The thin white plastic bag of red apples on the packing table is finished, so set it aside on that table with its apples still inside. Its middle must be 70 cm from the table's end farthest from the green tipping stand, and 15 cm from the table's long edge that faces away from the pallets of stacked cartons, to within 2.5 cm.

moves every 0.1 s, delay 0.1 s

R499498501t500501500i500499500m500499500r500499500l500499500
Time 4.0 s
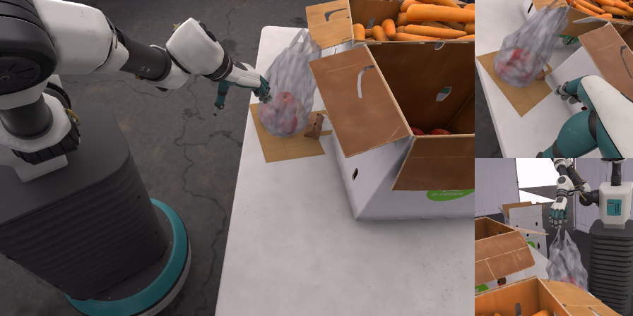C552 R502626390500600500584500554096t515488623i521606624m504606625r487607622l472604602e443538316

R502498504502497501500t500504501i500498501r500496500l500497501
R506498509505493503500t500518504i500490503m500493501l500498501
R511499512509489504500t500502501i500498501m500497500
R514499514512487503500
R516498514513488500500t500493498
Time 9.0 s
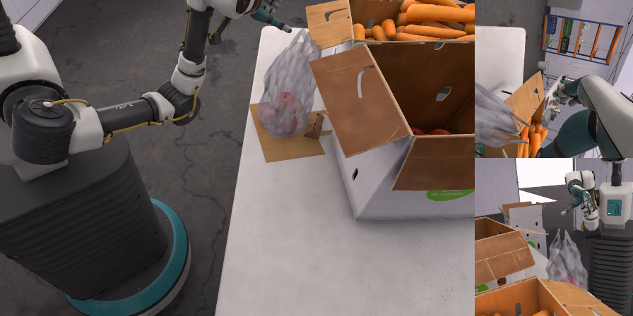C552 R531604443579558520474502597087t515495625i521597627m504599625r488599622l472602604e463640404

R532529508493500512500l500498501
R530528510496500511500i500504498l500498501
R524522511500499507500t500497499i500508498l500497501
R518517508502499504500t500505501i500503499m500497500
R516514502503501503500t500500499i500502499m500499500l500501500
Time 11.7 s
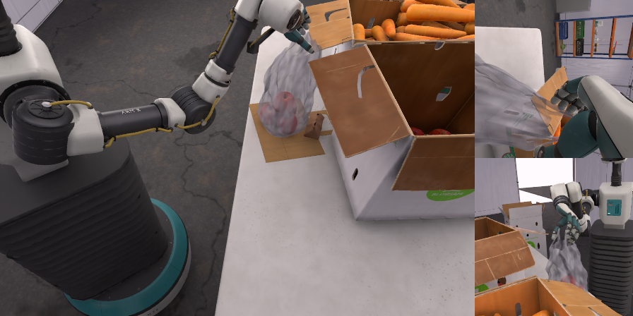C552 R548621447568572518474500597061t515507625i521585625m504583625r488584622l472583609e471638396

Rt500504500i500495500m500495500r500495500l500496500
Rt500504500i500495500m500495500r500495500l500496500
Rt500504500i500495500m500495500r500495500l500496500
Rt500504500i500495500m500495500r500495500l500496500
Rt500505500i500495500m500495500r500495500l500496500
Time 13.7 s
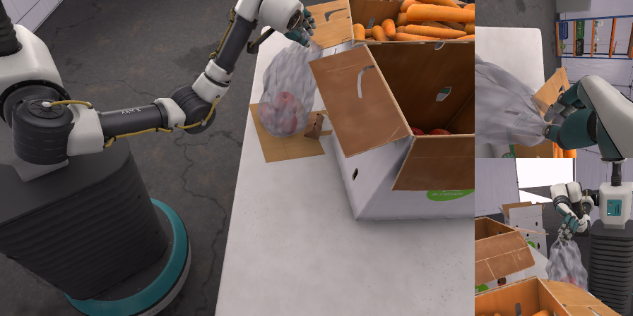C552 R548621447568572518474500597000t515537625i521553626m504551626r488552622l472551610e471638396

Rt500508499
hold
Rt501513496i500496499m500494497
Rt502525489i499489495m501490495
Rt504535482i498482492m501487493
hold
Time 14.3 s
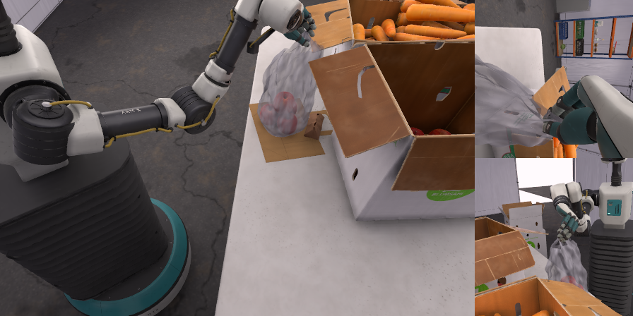C552 R548621447567572518474500597000t516541625i522550625m504550627r488547622l473549610e471638396

Rt502534482
R492495498
R484491496i497481491
R480487495
R482482495
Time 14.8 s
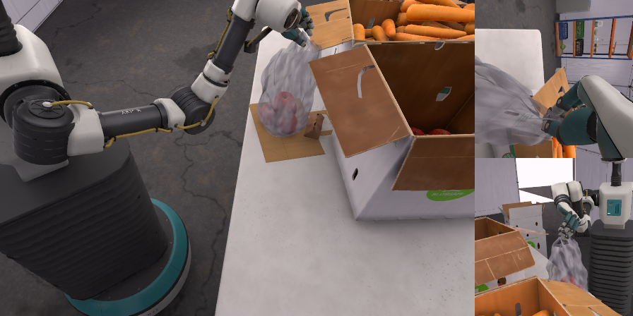C552 R544619446568571518474500597000t519542625i522551626m508551628r488547622l473549610e470639397

R487476497
R492471500
R496468500
R497466500t500532483
R498470499
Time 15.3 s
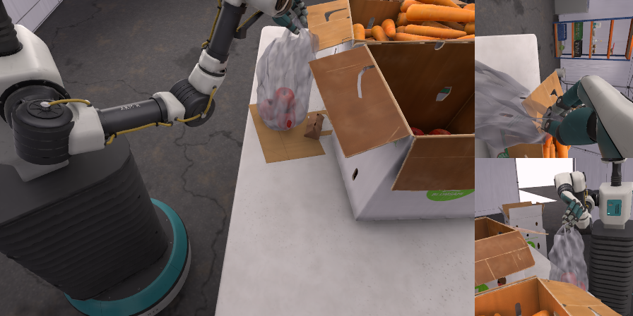C552 R540608445568571518474500596000t519542624i522551626m508551628r488547622l473549610e471633399

R498475499
R498484499
hold
hold
hold
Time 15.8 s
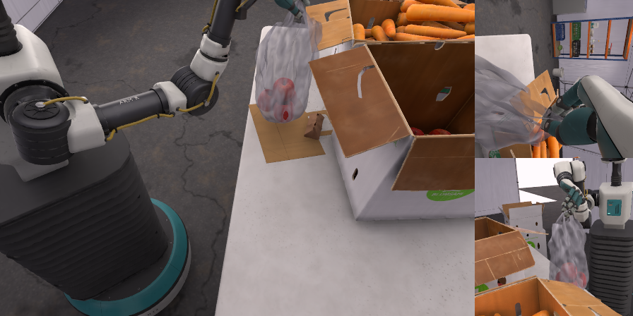C552 R540599445567572518474500596000t520542624i522550626m508550627r488547622l473549610e473625400

hold
hold
hold
hold
hold
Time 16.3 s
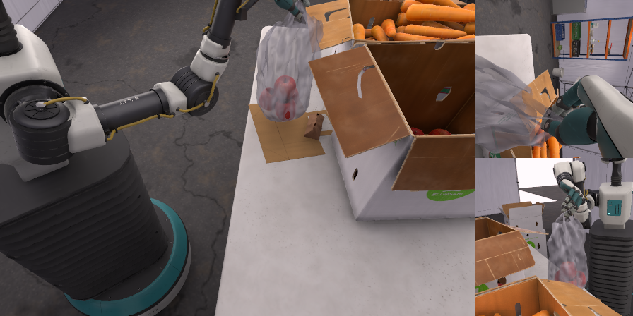C552 R540598445568571518474500597000t520542624i522550625m508550627r488547622l473549610e473625400

hold
hold
hold
hold
hold
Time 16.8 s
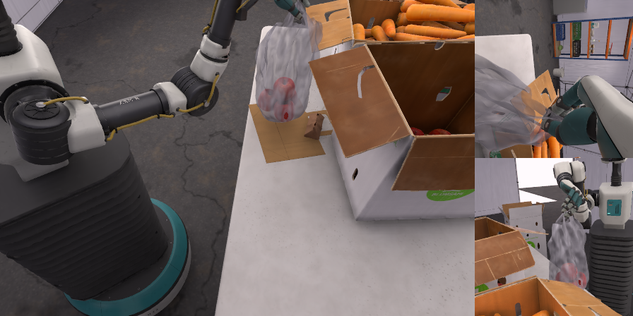C552 R540599445568571518474500597000t520542624i522550625m508550627r488547622l473549610e473625399

hold
hold
hold
hold
hold
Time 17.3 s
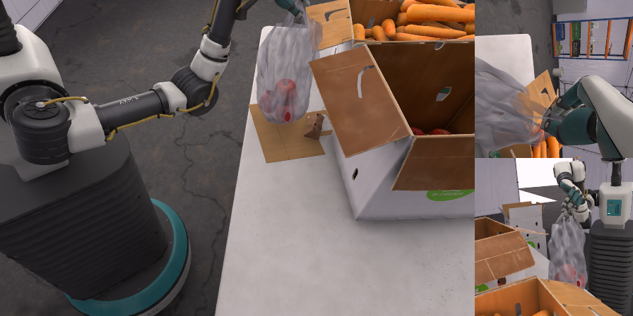C552 R540599445567572518474500596000t520542624i522550626m508550627r488547622l473549610e473625399

hold
hold
hold
hold
hold
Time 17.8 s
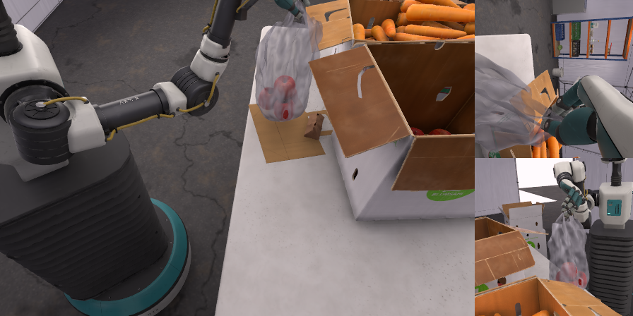C552 R540598445568571518474500597000t521542624i522550626m508550627r488547622l473549610e473625400

hold
hold
hold
hold
hold
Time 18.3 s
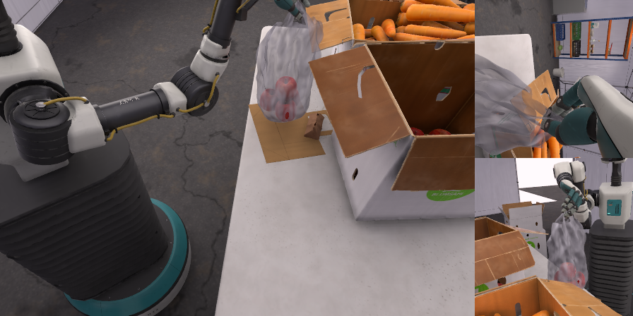C552 R540598445568571518474500597000t520542624i522550626m508550627r488547622l473549610e473625399

hold
hold
hold
hold
hold
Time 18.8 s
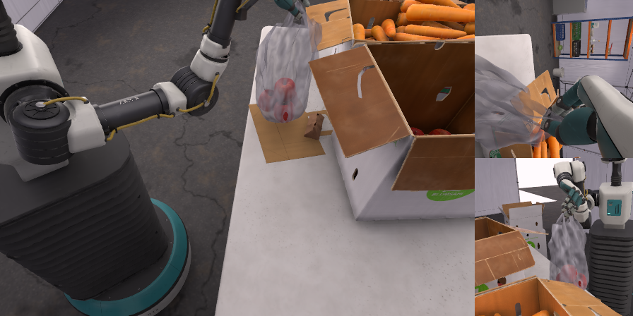C552 R540599445567572518474500596000t520542624i522550626m508550627r488547622l473549610e473625399

hold
hold
hold
hold
hold
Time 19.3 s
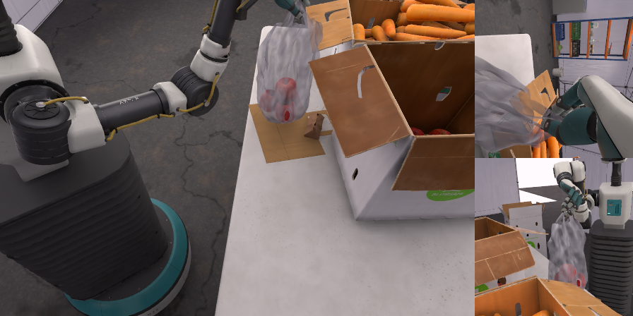C552 R540599445568572518474500596000t521542624i522550626m508549627r488547622l473549610e473625399

hold
hold
hold
hold
hold
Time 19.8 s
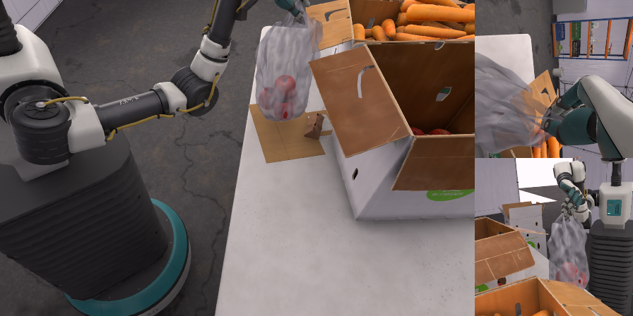C552 R540599445568571518474500596000t521542624i522550626m508549626r488547622l473549610e473625399

hold
hold
hold
hold
hold
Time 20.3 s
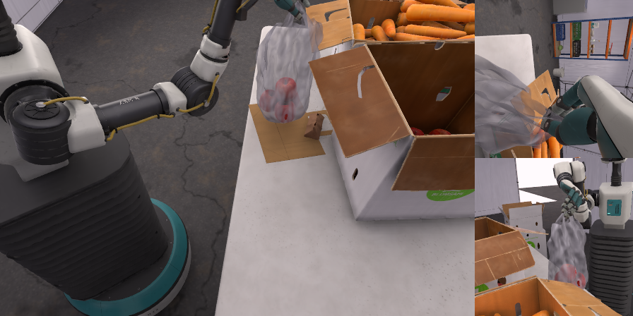C552 R540598445568571518474500597000t521542624i522550626m508549626r488547622l473549610e473625399

hold
hold
hold
hold
hold
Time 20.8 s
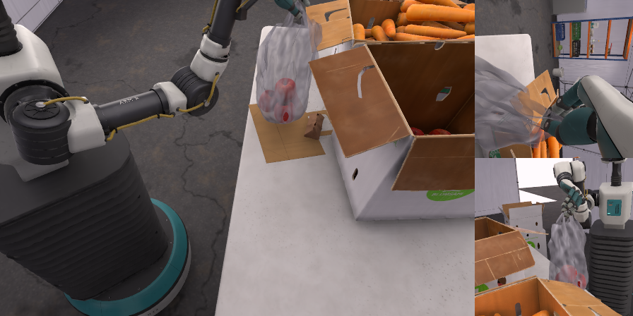C552 R540599445568571518474500596000t521542624i522550626m508549626r488547622l473549610e473625400

hold
hold
R494497498502499500500
R490494495505497500500
R488497492506495501500
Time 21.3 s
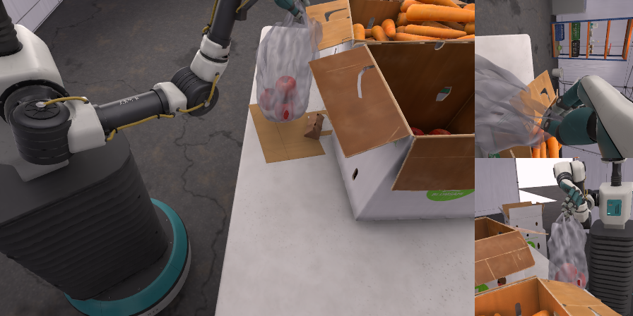C552 R539599444567571520473498596000t521543624i522550626m507548626r488547622l473549610e474627398

R485496490506495501500
R483497489507494501500
R480497486506494502500
R478496481506495503500
R476498476505495503500
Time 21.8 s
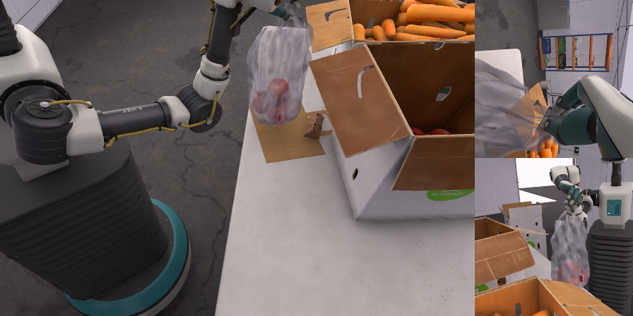C552 R531598438563569535463486592000t521543624i522550626m507548626r488547622l473549610e477636390

R476497471504495503500
R476498467502496503500
R478496463500498503500
R480499459498499504500
R486497456496500505500
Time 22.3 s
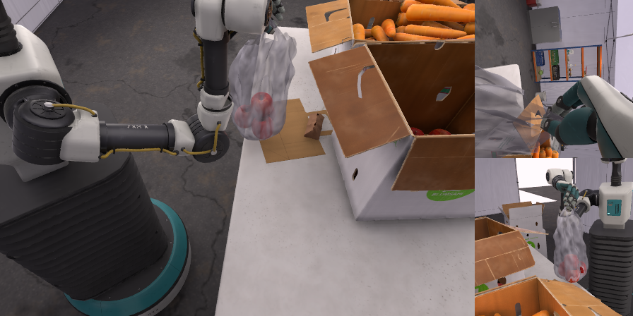C552 R521598424559569542459481589000t521543624i522551626m507548626r488547622l473549610e482641373

R492498454494502505500
R497497451492503505500
R502499450492504506500
R506499449492505507500
R510500449492505507500
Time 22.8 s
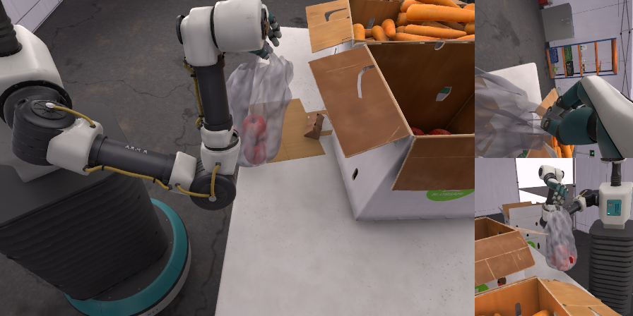C552 R518599395553579530465489593000t522543624i522551626m507547626r488547622l473549610e487633330

R511501449492505507500
R512502450493505507500m498491495
R512501450493505507500t498531484
R513501451494505506500
R512501451495505506500
